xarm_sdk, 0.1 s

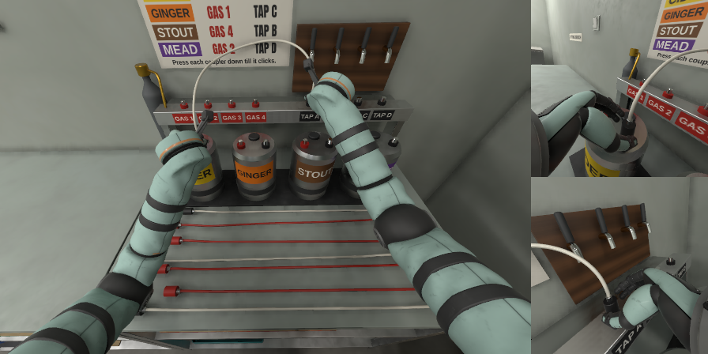R 804 -162 284, 76 41 -50, 48 -88 2, 36, tips 13 15 104, 18 63 106, 4 63 105. L 661 169 231, 78 -25 -57, -34 -94 -5, 37, tips 13 -14 105, 18 -64 105, 3 -64 105. Base. Head 0 32. Camera 217 -19 533, 70 1 -71, 0 -100 -1
right.set_servo_cartesian([804.1, -161.5, 284.1, 178.1, -59.9, 30.2])
right.set_gripper_position(378)
right.move_thumb(12.9, 14.9, 104.4)
right.move_index(17.7, 63.4, 105.5)
right.move_middle(3.5, 63.3, 104.7)
left.set_servo_cartesian([661.2, 169.1, 231.1, -174.7, -54.9, -24.2])
left.set_gripper_position(386)
left.move_thumb(13.2, -14.5, 104.5)
left.move_index(17.7, -63.7, 105.2)
left.move_middle(3.5, -63.7, 105.1)
base.move(0.0, 0.0, 0.0)
head.move(-0.1, 31.9)

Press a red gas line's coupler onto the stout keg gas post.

right.set_servo_cartesian([784.6, -172.1, 296.4, 178.1, -59.8, 30.2])
right.set_gripper_position(377)
right.move_thumb(12.8, 15.0, 104.4)
right.move_index(18.3, 64.3, 105.5)
right.move_middle(3.5, 63.2, 104.8)
left.set_servo_cartesian([640.8, 175.2, 244.5, -174.8, -54.9, -24.0])
left.set_gripper_position(384)
left.move_thumb(13.6, -14.3, 104.5)
left.move_index(17.7, -63.9, 105.3)
left.move_middle(3.7, -63.9, 104.8)
